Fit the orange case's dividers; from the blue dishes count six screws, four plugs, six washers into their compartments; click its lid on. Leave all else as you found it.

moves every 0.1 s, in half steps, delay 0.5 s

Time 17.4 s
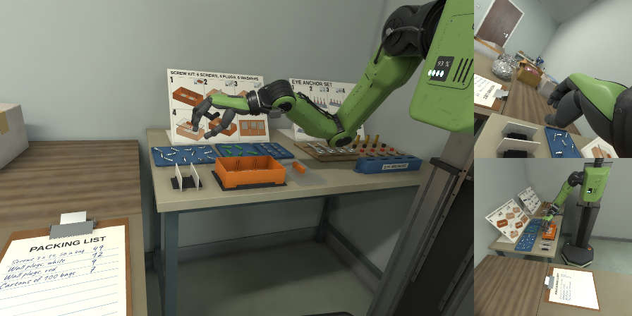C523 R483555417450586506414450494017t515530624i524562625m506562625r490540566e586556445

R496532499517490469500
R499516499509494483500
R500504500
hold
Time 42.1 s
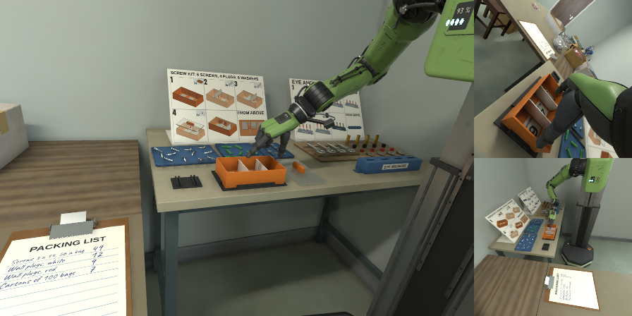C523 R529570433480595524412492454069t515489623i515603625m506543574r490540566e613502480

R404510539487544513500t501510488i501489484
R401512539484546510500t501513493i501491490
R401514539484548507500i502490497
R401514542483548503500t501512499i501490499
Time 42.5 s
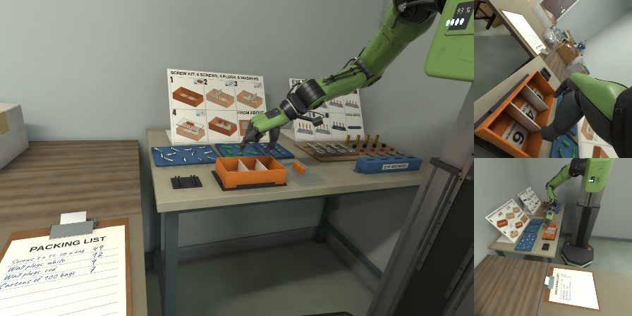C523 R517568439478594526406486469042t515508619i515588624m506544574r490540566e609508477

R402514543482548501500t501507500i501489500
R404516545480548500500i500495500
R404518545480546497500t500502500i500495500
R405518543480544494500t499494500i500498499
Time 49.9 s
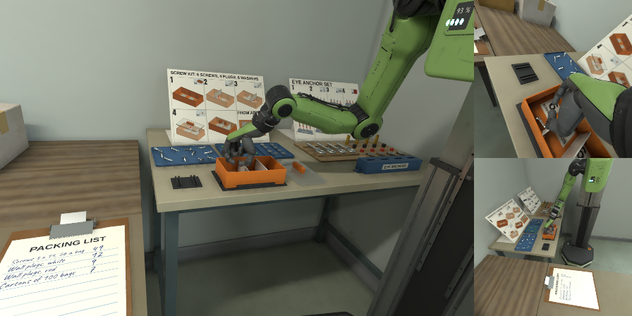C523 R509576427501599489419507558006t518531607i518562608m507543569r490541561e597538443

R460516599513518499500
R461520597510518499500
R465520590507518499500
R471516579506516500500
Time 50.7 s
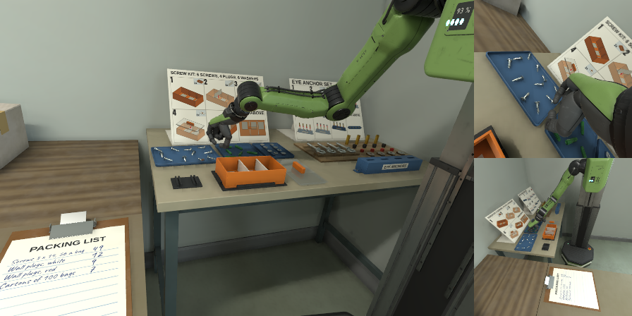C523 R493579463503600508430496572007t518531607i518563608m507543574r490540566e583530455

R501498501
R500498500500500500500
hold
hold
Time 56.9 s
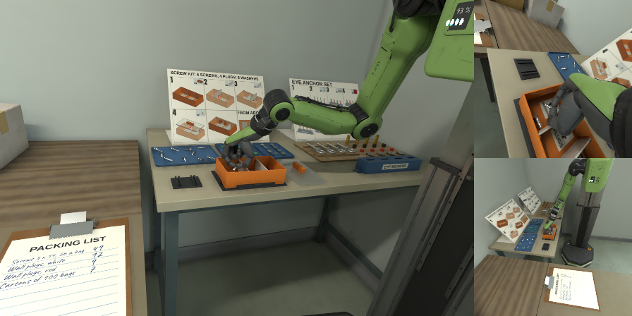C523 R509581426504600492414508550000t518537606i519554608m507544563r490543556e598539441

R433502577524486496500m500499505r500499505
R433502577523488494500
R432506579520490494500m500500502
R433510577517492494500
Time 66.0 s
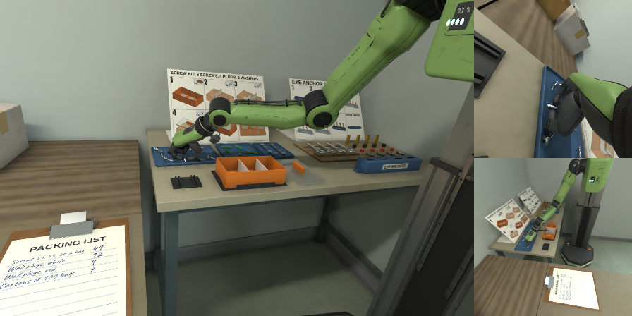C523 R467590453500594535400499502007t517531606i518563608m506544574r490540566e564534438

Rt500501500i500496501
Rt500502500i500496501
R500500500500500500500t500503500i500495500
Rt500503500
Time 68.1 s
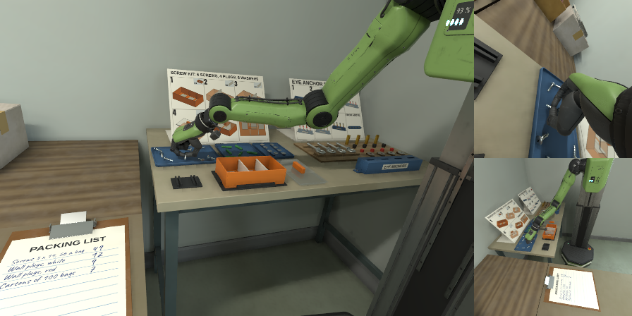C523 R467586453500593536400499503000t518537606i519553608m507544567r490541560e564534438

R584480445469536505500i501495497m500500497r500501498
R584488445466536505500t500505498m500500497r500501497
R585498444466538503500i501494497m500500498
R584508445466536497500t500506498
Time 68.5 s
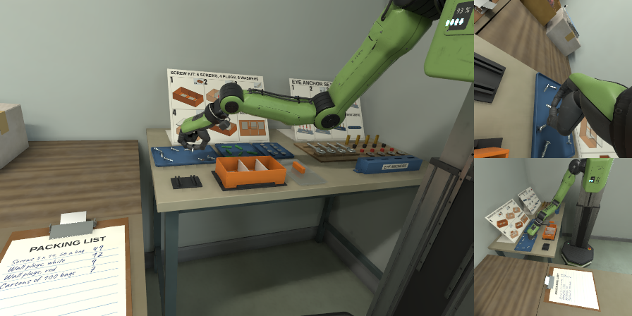C523 R476577447499595530401495511000t518537606i519553608m507544567r490541560e573535443

R571528452470532493500i501494496m500501499
R553546462477524491500
R528550478486514491500t500505497
R510542490494504494500t500503499i501496498
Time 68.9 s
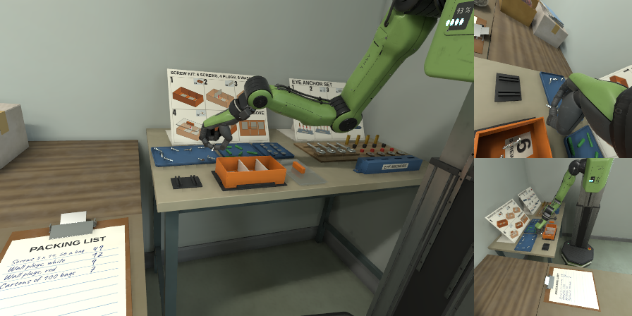C523 R493572436498600509407495536000t518537606i519553608m507544564r490543557e587537445

R500524497t500502499i501497498m500499502r500499501
Rm500499503r500499502
R500500500500500500500r500499503
Rm500500502
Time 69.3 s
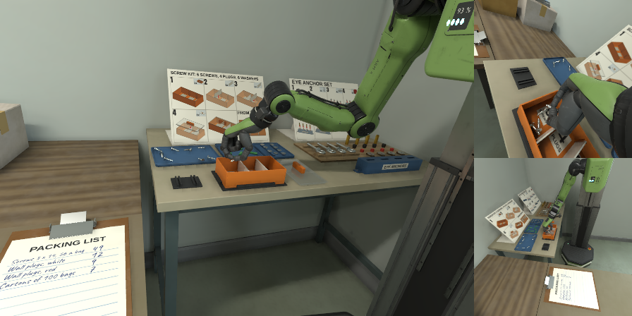C523 R508577425501599488417507556000t518538606i519553608m507545563r490543556e598539442

Rt500502499i500498498
R499498499t500501500i500499500m500500499r500500499
R500496500t500499500i500501500m500500499
R500496500t500497500i500502500
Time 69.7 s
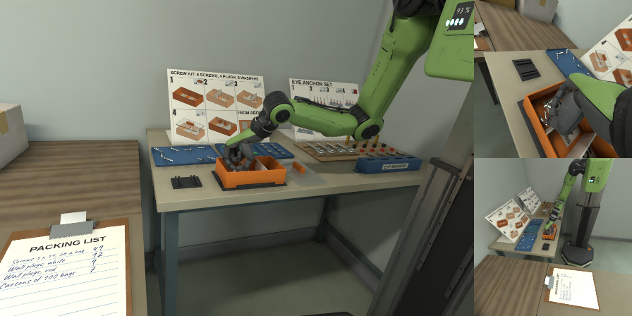C523 R510583424503599485419511557000t518537606i519553608m507544564r490542557e599540440

R500494500t500496500i500504500
R500484500501500501500t500495500i500506500
R500470506503502503500t500495501i499508500m500499504r500499504
R497460531507512499500t500497500m500500506r500499505
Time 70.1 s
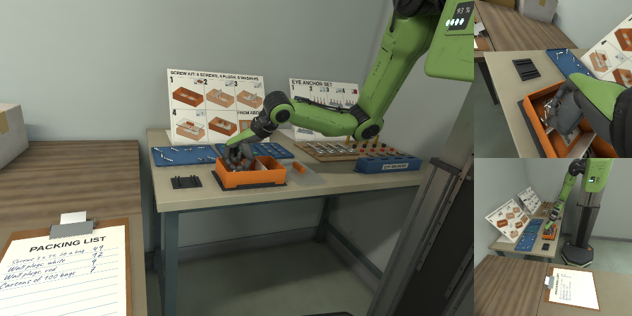C523 R510583424503599485419511557000t518537606i519553608m507544566r490542559e599540440

R491458559513522493500m500499507r500499506
R487470583514536489500m499500505r500499505
R485484593513548487500
R485494596511554489500m500500502
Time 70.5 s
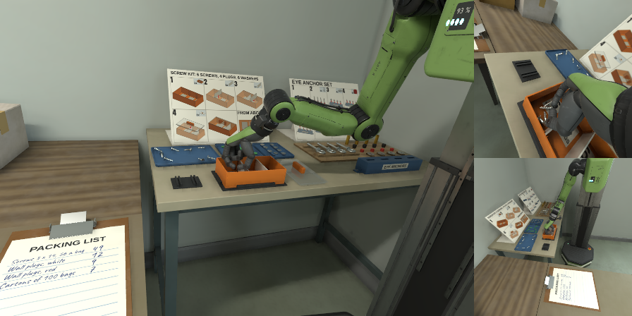C523 R510580424502599486419510557003t517533606i519558608m507544565r490542558e598539441

R487498592511558489500
R488500585507558490500
R488502576506558492500
R491504573507558493500
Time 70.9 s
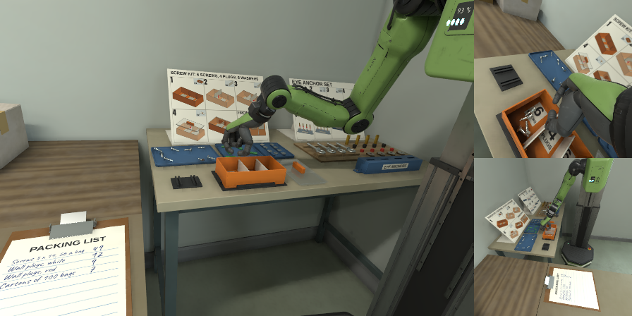C523 R508573438505600493432509573007t517531606i518563608m506543573r490540565e589535449

R492504575509560494500
R491504576509558497500
R490506578510558499500
R491508579510558501500
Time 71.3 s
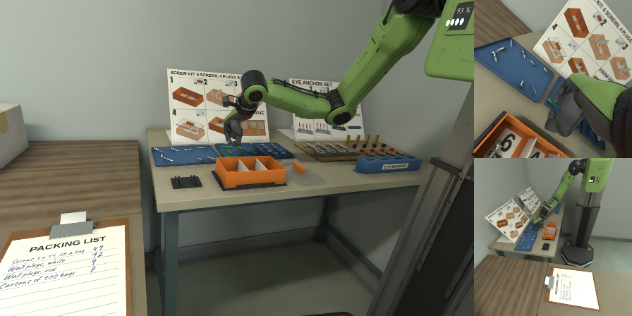C523 R506573453510599496464508593007t517531606i518563608m507543574r490540566e581532451

R492510581510558504500
R491512585511556509500
R491510588511552511500
R494508576510542513500
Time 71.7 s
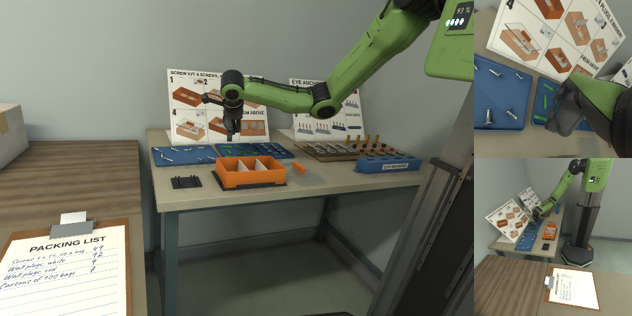C523 R503574468512599496506504600007t517531606i518563608m507543574r490540566e569528452

R494508557507528513500
R497504531504514507500
hold
R503498500501500501500
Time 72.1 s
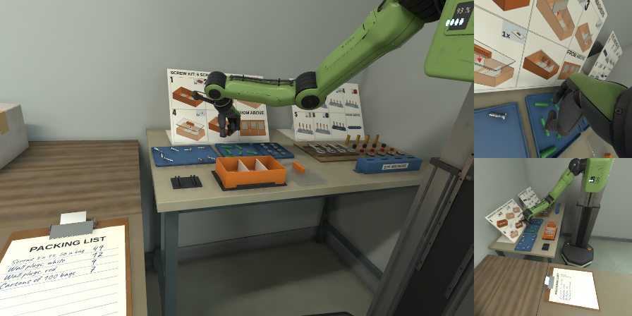C523 R500577488507600498551498586007t517531606i518563608m507543574r490540566e554520452

R501500499
hold
B500500501
B501500509
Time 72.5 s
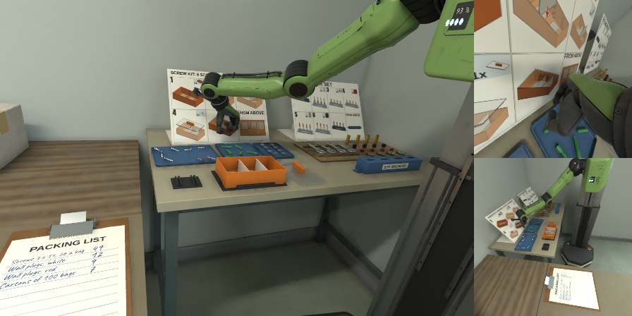C523 R499578498500600501566499575007t517531606i518563608m507543574r490540566e550516453

B504500525
B506500543
R496500496 B508500557
R498498494 B510501566
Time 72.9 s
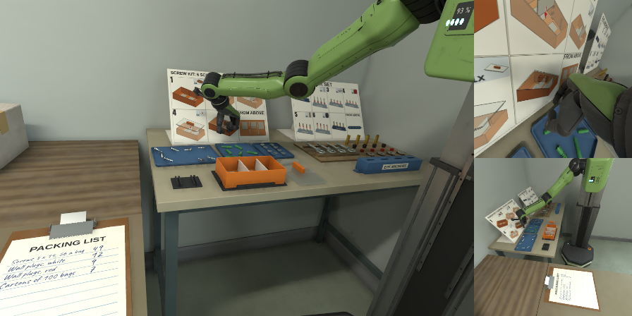C523 R499578498500600502566499575007t517531606i518563608m507543574r490540566e550516453

B510501568
B509501565
B508500555
B507500542
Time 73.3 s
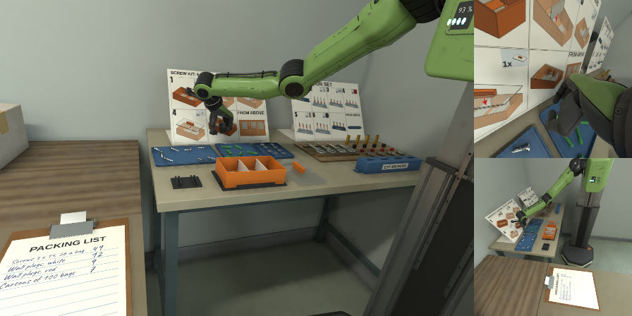C523 R486578487499600502559499580007t517531606i518563608m507543574r490540566e539516445

R501500502 B504500526
hold
R503500505
hold
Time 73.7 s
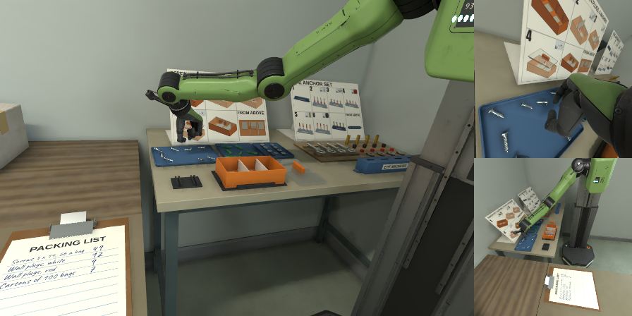C523 R462578457499600502543499590007t517531606i518563608m507543574r490540566e523516427

hold
hold
hold
hold
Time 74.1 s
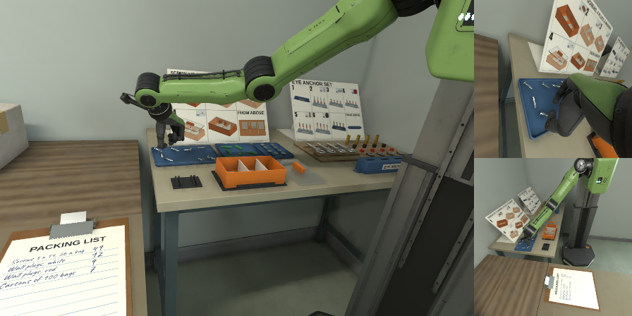C523 R455578446499600502537499593007t517531606i518563608m507543574r490540566e519516422

R505498497500494496500
R509496496498490492500
R508496494498488492500
R506496495498490492500
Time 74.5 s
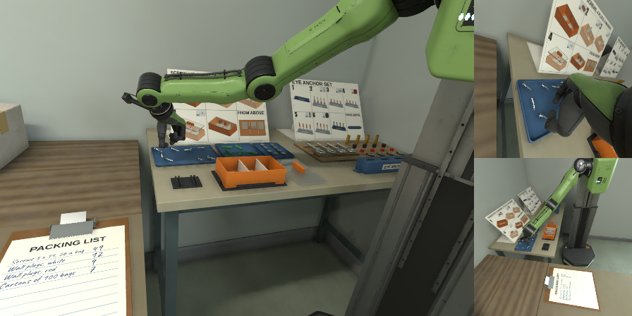C523 R456578447499600502537499593007t517531606i518563608m507543574r490540566e519516422

hold
R502498499499498498500
hold
hold
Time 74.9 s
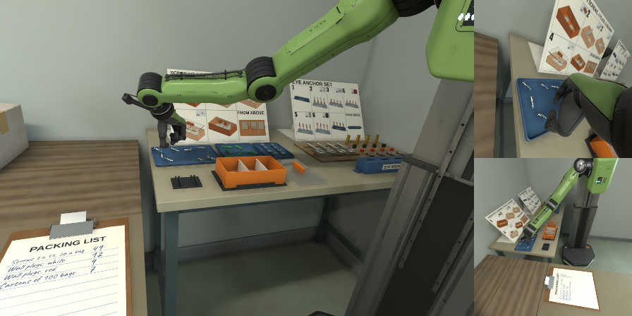C523 R457578447503600501532498595007t517531606i518563608m507543574r490540566e520517423

hold
R494522501497498504500
R487544501494496505500
R490554502494496505500
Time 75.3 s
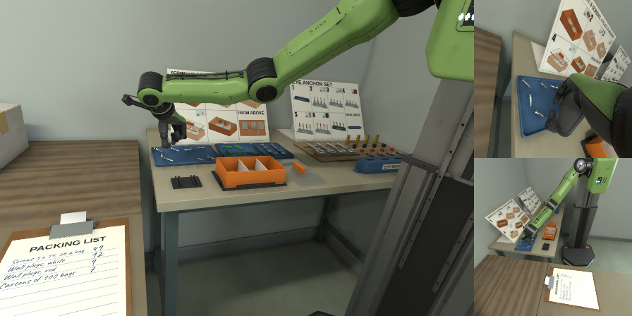C523 R458577446506600501529497596007t517531606i518563608m507543574r490540566e520517423

R495550503494496505500
R500538500495496504500
R501524497498496505500
hold
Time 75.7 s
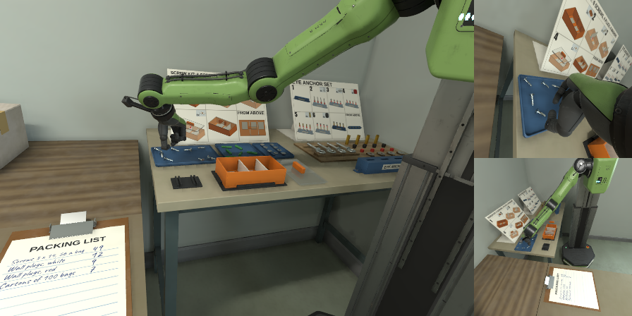C523 R456582446504600499527500596007t517531606i518563608m507543574r490540566e519517422

R500504500
R500502500
hold
Rt500504500i500496500
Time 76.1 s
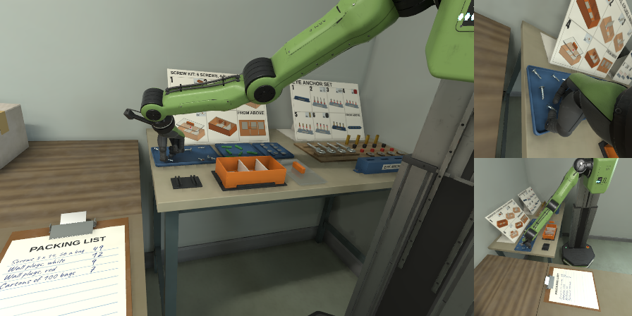C523 R456590446502600496525504597007t517531606i518563608m507543574r490540566e519517420

Rt500505500i500495500
hold
Ri500495500
Ri501495500
Rt500501500
Rt500502500i501496500
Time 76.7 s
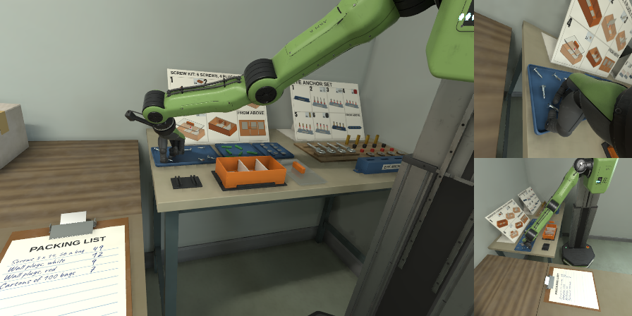C523 R456590446500600496524504597006t518531606i518562608m507543574r490540566e519517420

R500500500t500503500i500499500
Rt500500499
R500498500t500502498i500497498m500500498r500500498
Rm500500497r500500497
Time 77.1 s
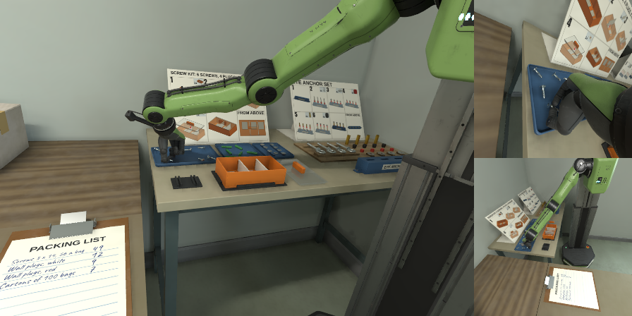C523 R456590446501600496524504597000t518536606i519556608m507543574r490540566e519518420

R500496500t501504498i501496498m500500497
R500494500500500500500i501496498m500500497r500500497
R502490499501500497500t501505498i501495498m500500497r500500497
R502486499i501495497m500500497
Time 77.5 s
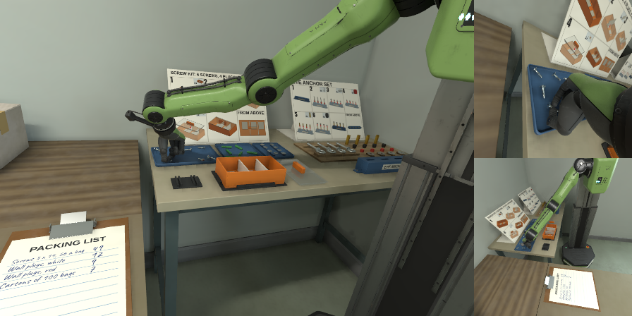C523 R456590446501600496524504597000t517537606i519554608m507543574r490540566e519518420

R502484499t501506498i501494497m500500497r500500497
R500488500502500499500m500500497
R502496499m500500497r500501497
hold
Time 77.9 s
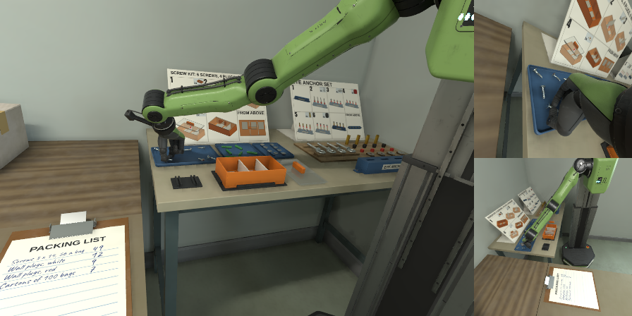C523 R456589446501600496524503597000t518537606i519553607m507543570r490540562e519517420

Rm500501497
R502498499r500501499
R515484493504496494500
R531468486507492488500
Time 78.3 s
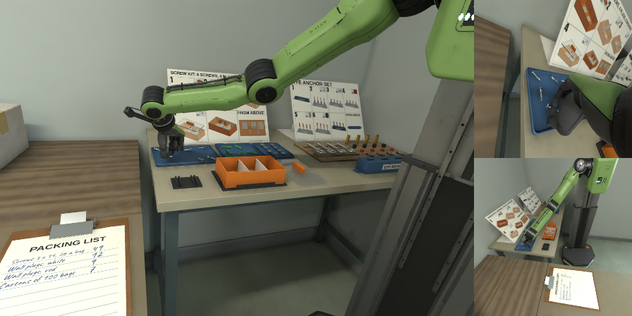C523 R456587446502600497524502597000t518537606i520553608m507543567r490540559e520517421

R549464477510480484500m500501499r499501499
R567468473510468484500
R577472471511456486500
R579474470509448491500
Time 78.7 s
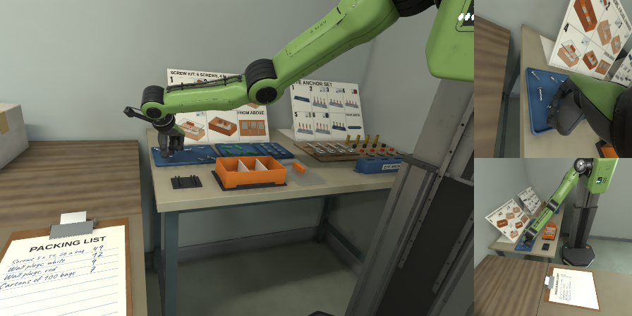C523 R456587446502600497524502597000t518538606i520553608m507544564r490541557e520518421

R580478469506444493500
R580484469504442494500
R579488470501442493500
R580490469500442491500
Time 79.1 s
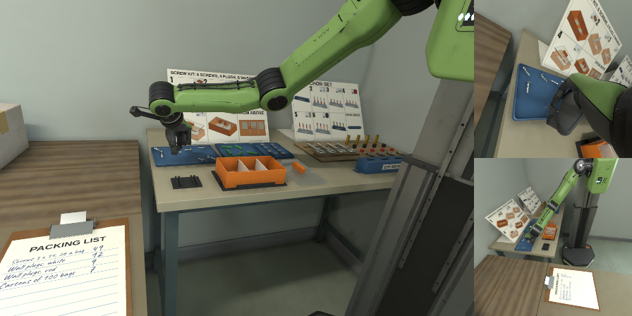C523 R468579442512599507507493600000t518538606i520553608m507545562r489543556e534525431

R586496467498442490500
R589504463494446487500
R581524465490458487500
R565542470486472489500
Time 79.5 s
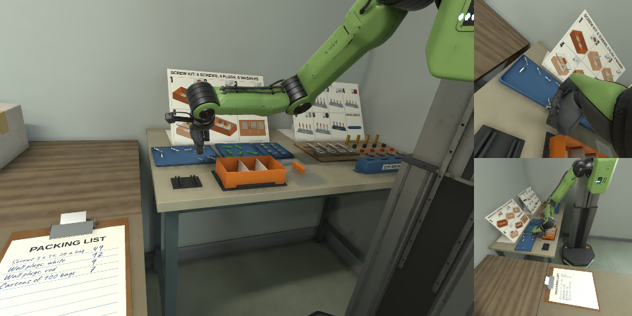C523 R483575437512598516471489595000t518538606i520553608m507545562r489543556e548525442

R539548480487486491500
R513540490491496495500
R502526495
R501510497499500498500
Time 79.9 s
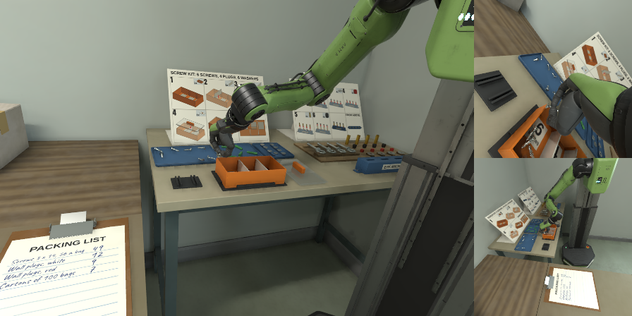C523 R503574430512597519432494573000t518538606i520553608m507545562r489543556e567518456

hold
R500500500500500500500i501493496
Rt500504498i500495496
R500498500t500501500i500498499
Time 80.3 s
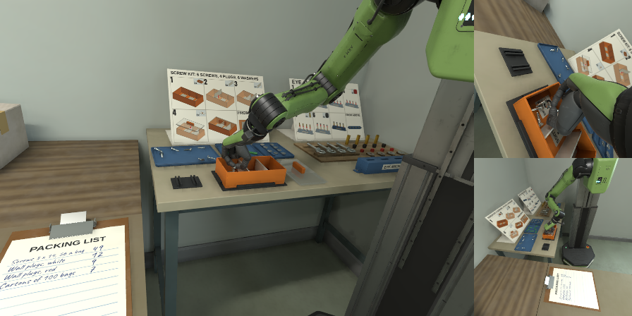C523 R510582427515598513425503566000t518538606i520553608m507545562r489543556e572519456

R500496500t500499500i500501500
R500496500t500498500i500502500
R500494500t500496500i500504500
R497480504504496503500t500495500i500505500
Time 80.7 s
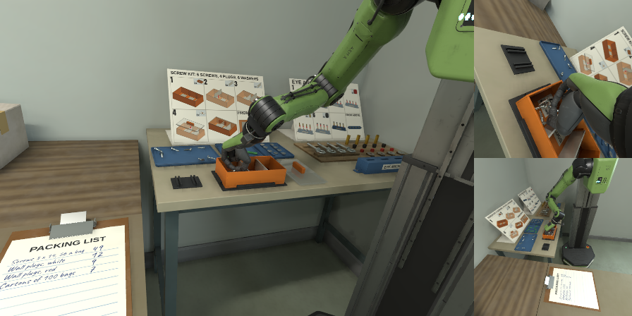C523 R510583427516598512425504566000t518538606i520552608m507545562r489543556e572520455

R490468511506488504500t500495500i499509500m500499505r500498504
R473466528511470506500m500498507r501497506
R458472542516454506500m500499508r501497507
R451482547518444500500i499501500m499499507r501499506
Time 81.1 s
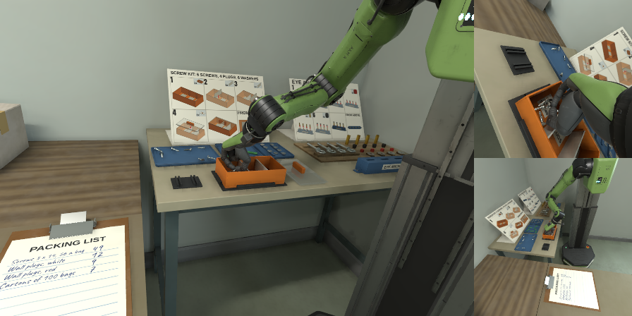C523 R510583427516598513425503566000t518537606i520553608m507545562r489543556e572520455

R450492545519442498500r500500504
R450496543517442494500m500500503r500501503
R451498541517442490500
R453504542518442487500
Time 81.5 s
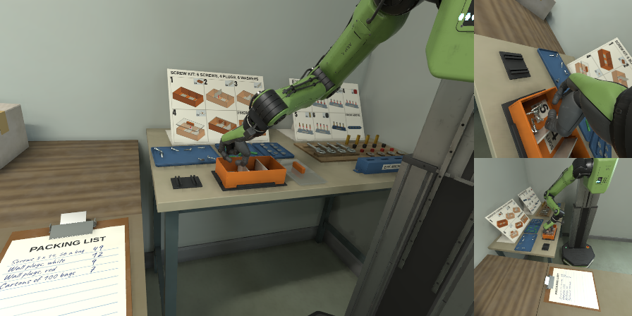C523 R505577431510597521416497554007t518531606i519563608m507544568r490540560e567508464

R451508543517444483500
R448516544512448483500
R450522545503456483500
R466524536490472489500
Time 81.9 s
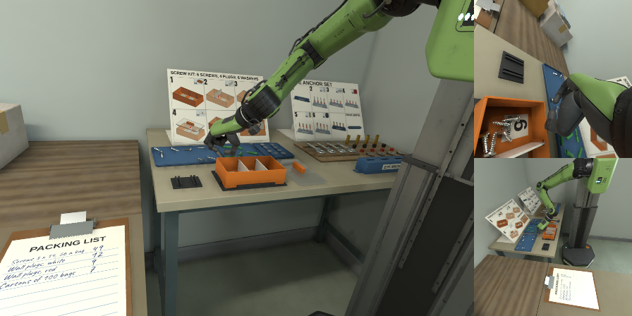C523 R496575440501594534402494519007t518531606i518563608m506543573r490540565e557492470

R484522518484488494500
R496514506486496498500
hold
R499500498
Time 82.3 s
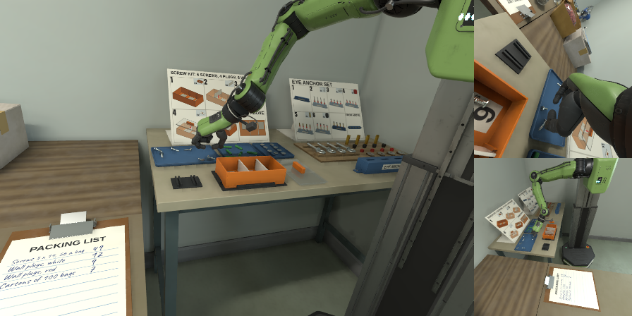C523 R484576450495589544402505479007t518531606i518563608m507543574r490540566e541474470

hold
hold
hold
R498512501495496503500
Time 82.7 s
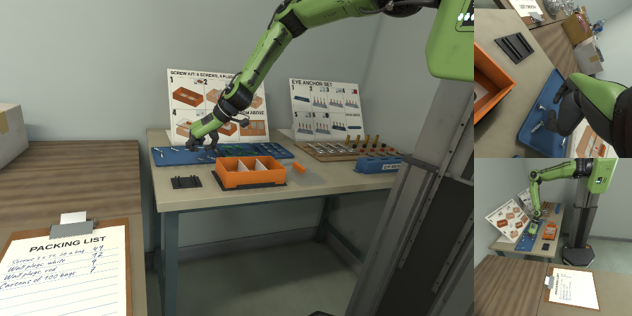C523 R480581455495593537407508465007t518531606i518563608m507543574r490540566e541474469

R496524502488494508500
R498534501486494509500
R500534500486494509500
R499528498490496507500
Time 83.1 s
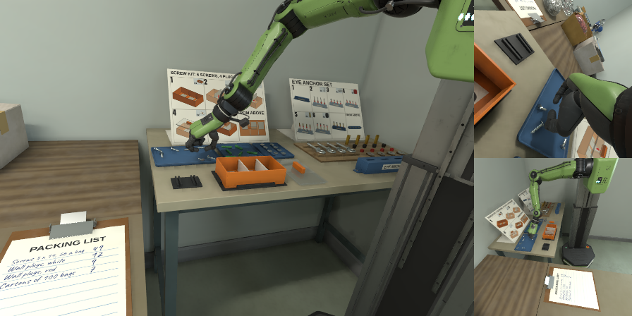C523 R480581455495593536407508465007t518531606i518563608m507543574r490540566e541474470

R499520498494500505500
hold
R500504500
hold
